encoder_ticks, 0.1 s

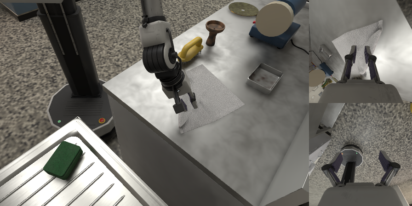R joints 117 0 68 0 -49 0, 679 -247 99, 0 0 -100, 0 -100 0, 96. L joints 116 31 73 -64 -44 19, 599 609 68, 0 49 -87, -3 -87 -49, 23. Torso joints 749. Camera 992 463 566, -63 5 -78, 4 100 3
3377,2048,2822,2048,1493,2048,96,3370,2396,2878,1323,1553,2262,23,749

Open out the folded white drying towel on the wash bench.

3377,2048,2821,2047,1494,2049,96,3429,2514,2922,1337,1591,2048,28,749
